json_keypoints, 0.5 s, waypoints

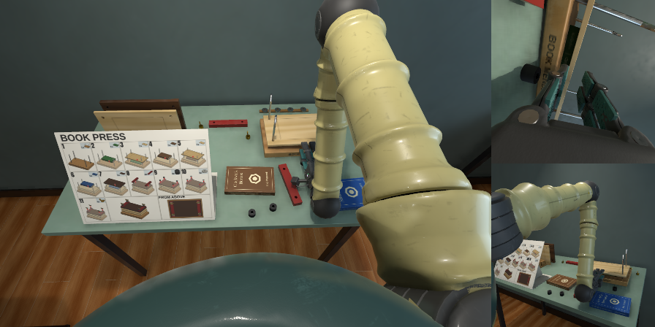R 629 -386 68, 98 -19 -3, 3 -1 100, 27. Head -14 52. Camera 123 -19 722, 60 -15 -78, -25 -97 0
{"arm": {"points": [511.1, -363.0, 72.2, 628.1, -385.6, 44.9, 629.6, -385.8, 91.8]}, "head": [-0.251, 0.902]}

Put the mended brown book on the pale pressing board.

{"arm": {"points": [508.2, -364.8, 123.3, 619.8, -381.0, 71.4, 630.5, -383.3, 133.5]}}
